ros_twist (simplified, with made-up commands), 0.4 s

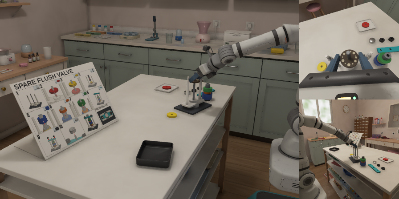R 574 -9 159, 68 -29 -67, -39 -92 0, 55. Base. Camera 261 1426 597, 34 -87 -35, -93 -36 0

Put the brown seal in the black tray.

twist: {linear: {x: 0.000, y: -0.001, z: 0.067}, angular: {x: 0.00, y: 0.00, z: 0.00}}
gripper: {position: 0.045}
cmd_vel: {linear: {x: 0.000, y: 0.000}, angular: {z: 0.000}}
